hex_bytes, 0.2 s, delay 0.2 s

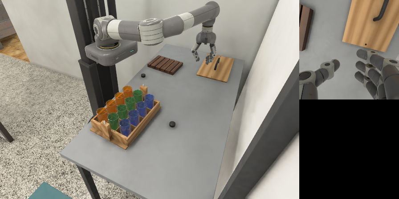R 338 591 1068, 7 100 -2, 97 -7 -24, 36, tips 0 -34 175, 30 25 178, 0 26 178, -30 26 178. Base. Camera 741, 0 66 75, 100 0 0

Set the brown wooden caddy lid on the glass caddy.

9FA92485E7EE7F9893D4E8008457E88007C47F38007D77F08007D77F1800800800
